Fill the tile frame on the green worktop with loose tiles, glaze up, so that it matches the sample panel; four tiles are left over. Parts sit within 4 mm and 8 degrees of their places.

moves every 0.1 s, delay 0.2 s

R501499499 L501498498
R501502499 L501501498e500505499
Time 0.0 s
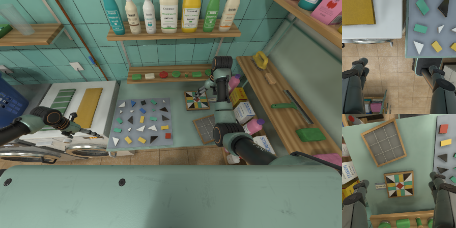C560 R555643367499600502400499500126t500425646i512574647m488574647e556611294 L373661312496600500600504499126t500575645i512426647m488426647e360565242

R501509499e500509501 L501508498e500512499
R501518498e500517500 L501517498e501522499
R501523499e500522500 L501522499e502531497
R501524499e500523500 L501523499e502532497
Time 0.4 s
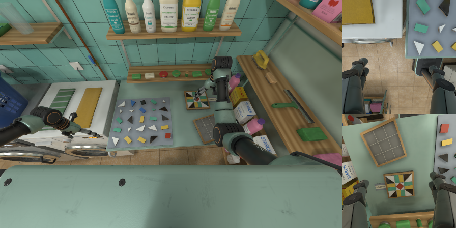C560 R555643367500600502400500500126t500425646i512574647m488574647e556610294 L373661312496600500600504499126t500575645i512426647m488426647e360565242

R501520499e500522501 L501519499e500521501
R501513498e500516501 L501512498e498509503
hold
hold
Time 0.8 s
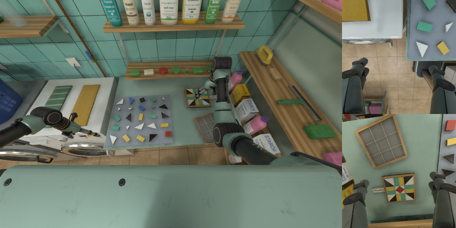C560 R555643367500600501400500500126t500425646i512574647m488574647e556610294 L373661312496600500600504499126t500575645i512426647m488426647e361566241

hold
R501500499
hold
B499501503
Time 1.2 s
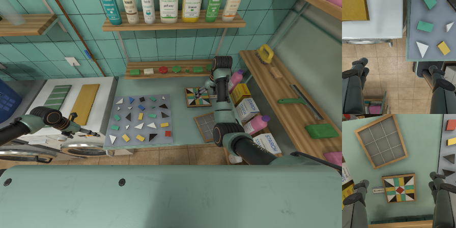C560 R555643367500600502400500500126t500425646i512574647m488574647e556611294 L373661312496600500600504499126t500575645i512426647m488426647e360565242

B496505512
B492512525
B487519540
B483525553
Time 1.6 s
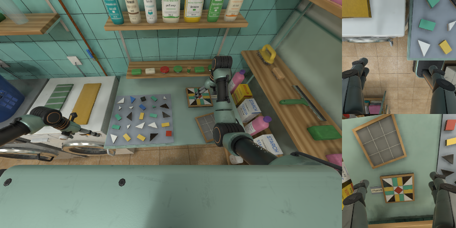C560 R555643366499600501400499500126t500425646i512574647m488574647e556611293 L372661311496600499600504499126t500575645i512426647m488426647e360565243

B479529563
B476533571
B473536577
B473536579
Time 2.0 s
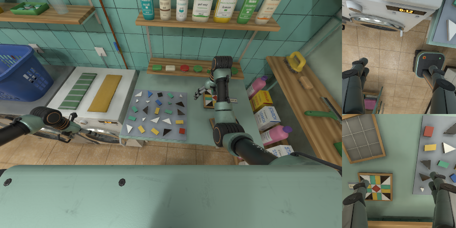C560 R555643366499600501400499500126t500425646i512574647m488574647e560612293 L373661311496600500600504499126t500575645i512426647m488426647e362565246

B473536579
B475533575
B477531568
B481526557
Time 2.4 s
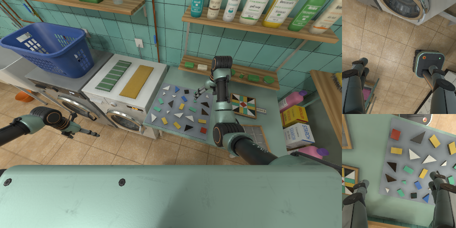C560 R555643367500600501400500500126t500425646i512574647m488574647e560611293 L373661311496600500600504499126t500575645i512426647m488426647e363565247

L503497499 B485521545
B489515533
B495507517
hold
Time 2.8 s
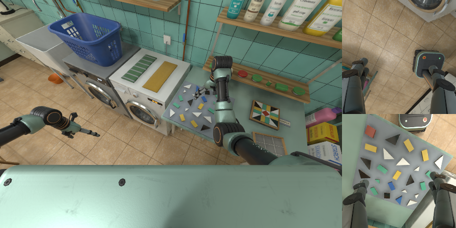C560 R556643367500600502400500500126t500425646i512574647m488574647e559611295 L374661312497600500600503499126t500575645i512426647m488426647e363565245

hold
L502498500
hold
hold
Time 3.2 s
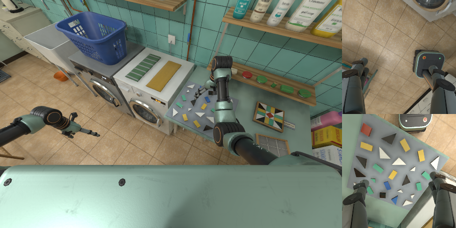C560 R555643367499600501400499500126t500425646i512574647m488574647e556611294 L373661312496600500600504499126t500575645i512426647m488426647e360566241

hold
hold
hold
hold
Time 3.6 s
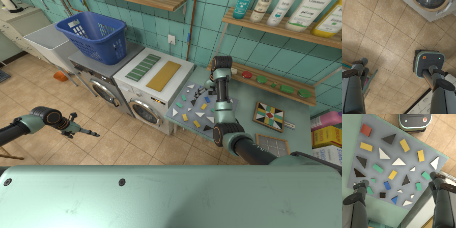C560 R555643367500600502400500500126t500425646i512574647m488574647e557611294 L373661312496600500600504499126t500575645i512426647m488426647e361565242

hold
B502500500
B510503498
B524506495
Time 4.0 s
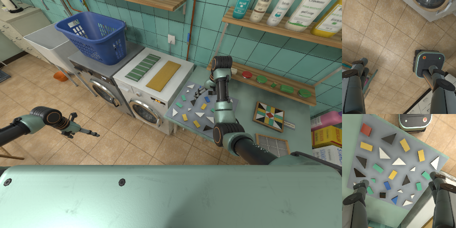C560 R555643367500600501400500500126t500425646i512574647m488574647e556611294 L373661312496600500600504499126t500575645i512426647m488426647e360565242

B535508493
B537508493
B528507495
hold
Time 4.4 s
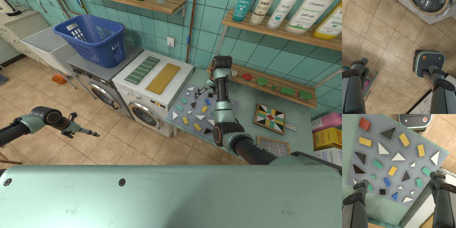C559 R555643368500600502400500500126t500425646i512574647m488574647e556611294 L372661313496600500600504499126t500575645i512426647m488426647e361566241

hold
hold
hold
hold
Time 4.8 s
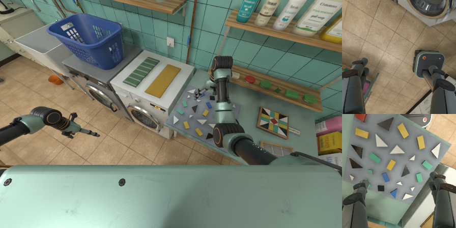C560 R555643365500600501400500500126t500425646i512574647m488574647e557612292 L373662311496600499600504499126t500575645i512426647m488426647e361564240

hold
hold
hold
hold
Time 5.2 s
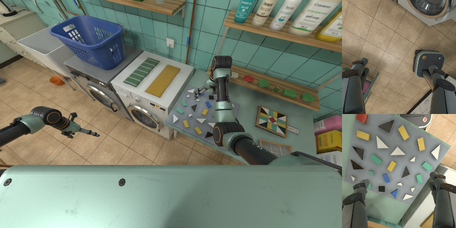C560 R555643367500600501400500500126t500425646i512574647m488574647e556611294 L372661312496600500600504499126t500575645i512426647m488426647e361566241

hold
R500502497500502500500t500501500i500499500m500499500
R497507499500505500500t500510500i500490500m500490500
R493514499500509500500t500512500i500488500m500488500
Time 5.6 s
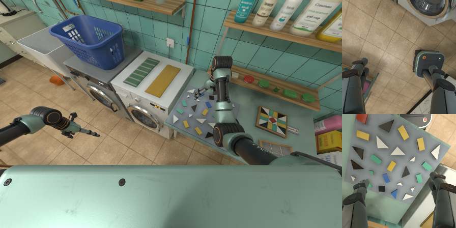C560 R555643367500600502400500500126t500425646i512574647m488574647e556612294 L373661312496600500600504499126t500575645i512426647m488426647e360565242

R491519497500512500500t500511500i500489500m500489500
R489524495500515500500t500508499i500490499m500490499
R489525494501517500500t500507500i500489500m500489500
R488526494501518500500t500506500i500489500m500489500
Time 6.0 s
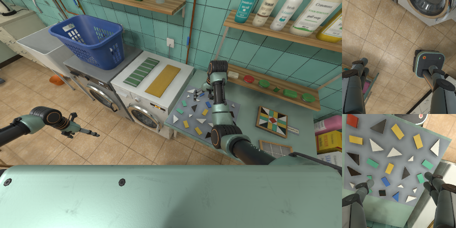C560 R552649366500600501401500514107t500437646i512561647m488561647e554613292 L373661312496600500600504499126t500575645i512426647m488426647e360565241

R488526495500518501500t500506500i500488500m500488500
R488527497500518501500t500507500i500489500m500489500
R488527498501517500500t500508500i500489500m500489500
R488528496501517500500t500508500i500488500m500488500
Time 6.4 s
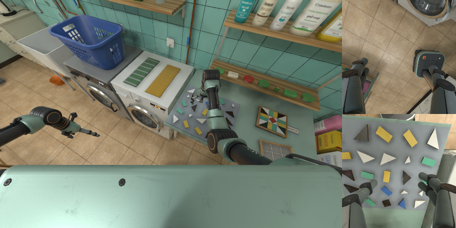C560 R546660365500600501408499538086t500445646i512548647m488548647e551615289 L373661312496600500600504499126t500575645i512426647m488426647e360565242

R489528495500518500500t500508500i500488500m500488500
R490527496500518500500t500509500i500488500m500488500
R490526496501518500500t500509500i500488500m500488500
R490524496501516500500t500510500i500489500m500489500
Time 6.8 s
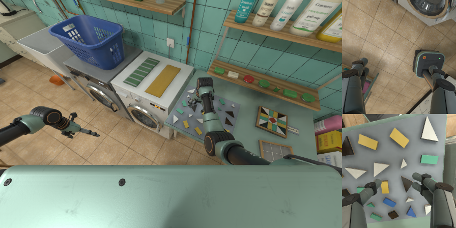C560 R540672364501600501420500560064t500454646i512535647m488535647e548616286 L373661312496600500600504499126t500575645i512426647m488426647e360565242

R491522496500514501500t500512500i500494500m500494500
R493515497500511501500t500512500i500496500m500496500
R496509498501507500500t500512500
R498505499501504500500t500504499i500495499m500495499
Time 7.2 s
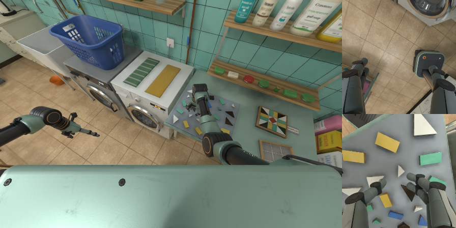C560 R536682363501600501435500576040t500466646i512524647m488524647e545616286 L373661312496600500600504499126t500575645i512426647m488426647e361565242

R500501499t500513495i500488496m500488496
Rt500504499i500497499m500497499
Rt500512497i500493498m500493498
Rt500497502i500506502m500506502
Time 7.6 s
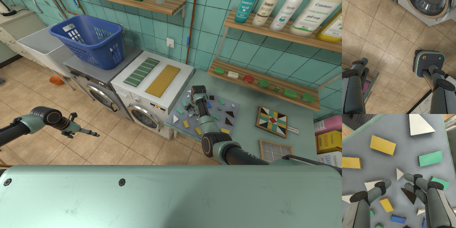C560 R535684363501600502439499579019t500480643i512516645m488516645e545616285 L373661312496600500600504499126t500575645i512426647m488426647e361565242

hold
hold
R502498498
hold
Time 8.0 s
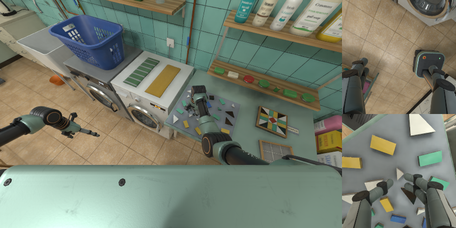C560 R535684363501600502439499579024t500478645i512520646m488520646e545616285 L373661312496600500600504499126t500575645i512426647m488426647e360565242

Ri500501500m500501500
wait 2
R501501500
R501503499
R501506499
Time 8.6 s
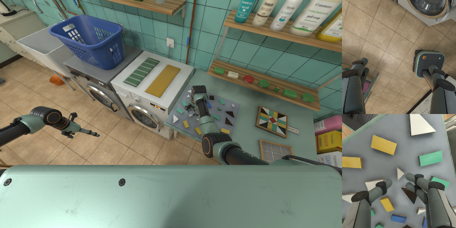C560 R535684363501600502439499579028t500477645i512522647m488522647e545617285 L373661312496600500600504499126t500575645i512426647m488426647e360565242

R501509498
R501511498
R501512498
R501512499
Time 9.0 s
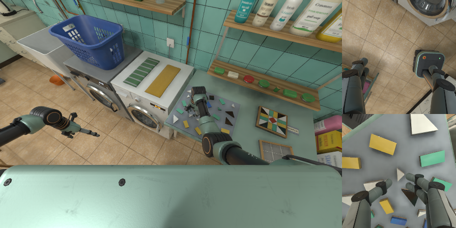C560 R535686363501600502439499579028t500477645i512522647m488522647e545616285 L373661312496600500600504499126t500575645i512426647m488426647e360565242

R501512500500499500500
R500508500
R500504499500500500500
R500501499
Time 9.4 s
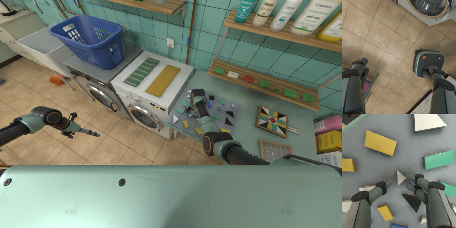C560 R535692363501600502439499579028t500477645i512522647m488522647e546616287 L373661312496600500600504499126t500575645i512426647m488426647e360565242

hold
hold
hold
R501500499
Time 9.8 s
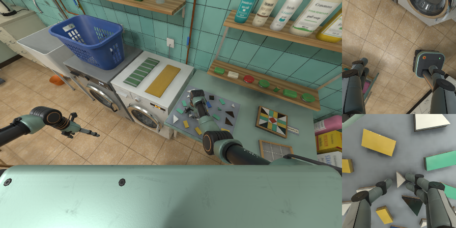C560 R535693363501600502439499579028t500477645i512522647m488522647e546615287 L373661312496600500600504499126t500575645i512426647m488426647e360565242

R501501499
R501501499
R501501499
R501501499
R501501499
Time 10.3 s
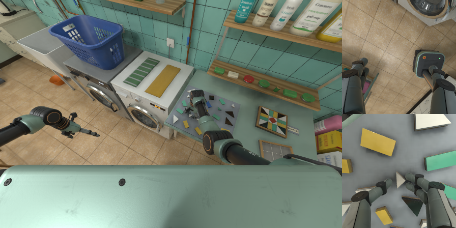C560 R535694363501600502439499579028t500477645i512522647m488522647e546615288 L373661312496600500600504499126t500575645i512426647m488426647e360565242

hold
R501500499
hold
R501501499
hold
R501499499
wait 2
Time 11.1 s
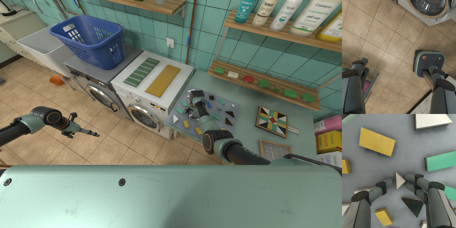C560 R535694363501600502439499579027t500477645i512521646m488521646e546615288 L373661312496600500600504499126t500575645i512426647m488426647e361565242

hold
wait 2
R500499498
hold
R500498498500501500500
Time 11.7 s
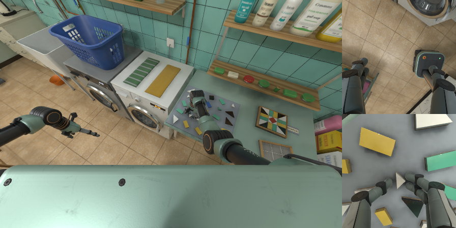C560 R535694363501600502439499579028t500477645i512522646m488522646e546615288 L373661312496600500600504499126t500575645i512426647m488426647e360565242

hold
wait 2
Rt500504500i500496500m500496500
hold
Ri500496500m500496500
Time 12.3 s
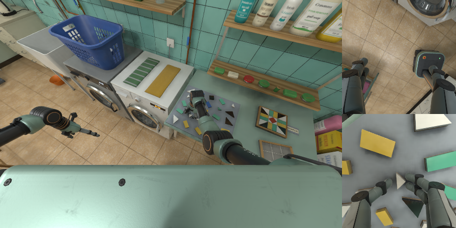C560 R534694363501600501440499580028t500477645i512522646m488522646e546615288 L373661312496600500600504499126t500575645i512426647m488426647e360565242

Rt500504500i500495500m500495500
Rt500504500
Rt500504500i500496500m500496500
Rt500504500i500495500m500495500
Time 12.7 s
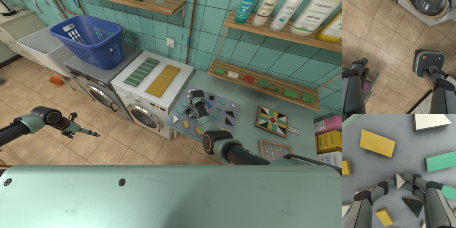C560 R534694363501600501440500580018t500482645i512517646m488517646e546615288 L373661312496600500600504499126t500575645i512426647m488426647e360565242

Rt500504500
Rt500504500i500495500m500495500
Rt500499500i500495500m500495500
Rt500502499i500498499m500498499
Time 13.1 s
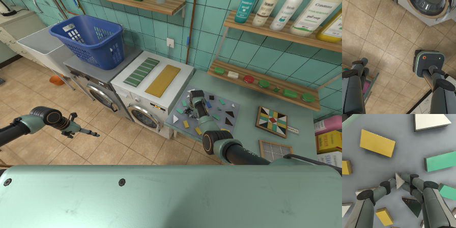C560 R535694363501600502440499580008t500486645i512512647m488512647e546615288 L373661312496600500600504499126t500575645i512426647m488426647e360565242

Rt500505498i500497498m500497498
Rt500508497
Ri500496498m500496498
hold
R501498499
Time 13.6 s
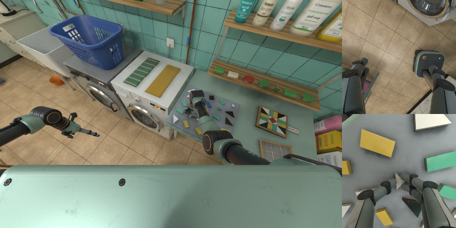C560 R534694363501600501440500580007t500487645i512511646m488511646e546615288 L373661312496600500600504499126t500575645i512426647m488426647e360565242

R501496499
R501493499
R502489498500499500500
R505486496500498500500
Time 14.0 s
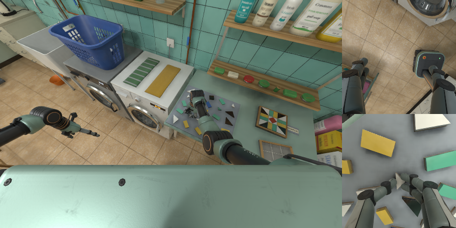C560 R535693363501600501440500580007t500487645i512511646m488511646e546615287 L373661312496600500600504499126t500575645i512426647m488426647e360565242

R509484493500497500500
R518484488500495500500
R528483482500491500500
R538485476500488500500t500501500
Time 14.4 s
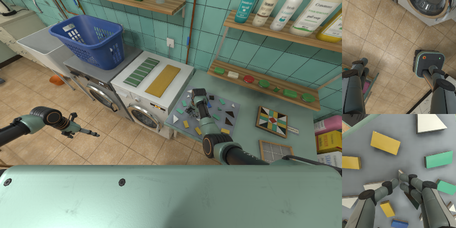C560 R537688361501600502437499578000t500491643i512508645m488508645e546617285 L373661312496600500600504499126t500575645i512426647m488426647e361565242

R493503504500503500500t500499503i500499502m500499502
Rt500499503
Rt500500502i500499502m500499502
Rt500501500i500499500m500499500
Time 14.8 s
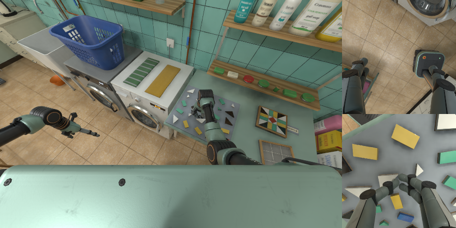C560 R540686360500600502434499575000t500492644i512507646m488507646e549621279 L372660312496600500600504499126t500575645i512426647m488426647e359565243

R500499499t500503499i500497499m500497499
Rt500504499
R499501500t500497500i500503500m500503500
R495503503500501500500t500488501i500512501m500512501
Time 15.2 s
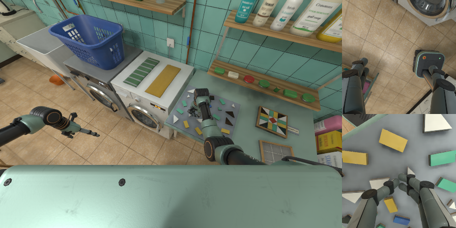C560 R540686359501600502435500576000t500493645i512505646m488505646e547619282 L373661312496600500600504499126t500575645i512426647m488426647e361565242

R491504506500502500500t500484501i500517501m500517501
R490505507500502501500t500487500i500514500m500514500
R491506506500502501500
R492506506501503501500t500497500
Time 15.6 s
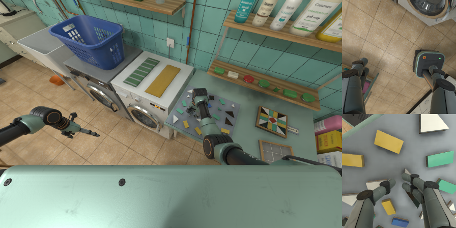C560 R537688361501600501437500577017t500482646i512516647m488516647e546618284 L373661312496600500600504499126t500575645i512426647m488426647e360566242

R494504505
R496502503
hold
R500500499
